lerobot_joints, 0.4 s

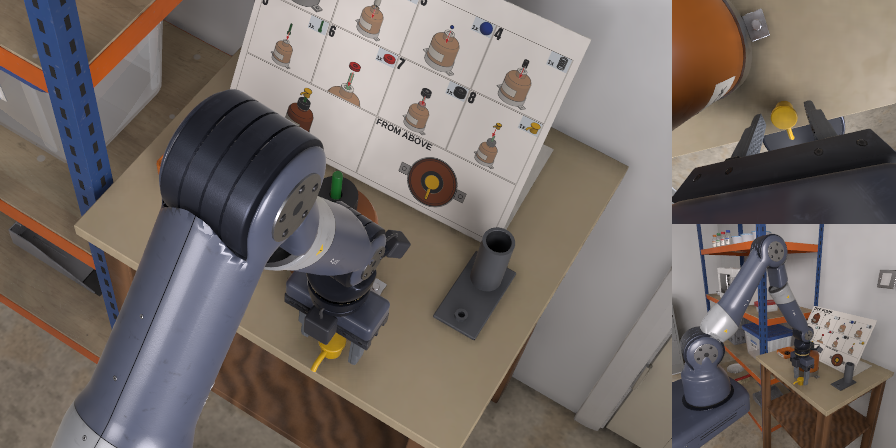R joints 19 45 103 0 32 -4, 431 -130 767, 1 0 -100, -27 -96 0, 56. Torso joints 455. Camera -127 -230 1910, 53 10 -84, 28 -96 6
{"j1.pos": 19.5, "j2.pos": 44.7, "j3.pos": 102.7, "j4.pos": 0.5, "j5.pos": 32.1, "j6.pos": -4.0, "grip.pos": 51, "t1.pos": 455.0}

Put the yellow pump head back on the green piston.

{"j1.pos": 19.4, "j2.pos": 46.3, "j3.pos": 102.3, "j4.pos": 0.4, "j5.pos": 30.9, "j6.pos": -3.9, "grip.pos": 51, "t1.pos": 455.0}
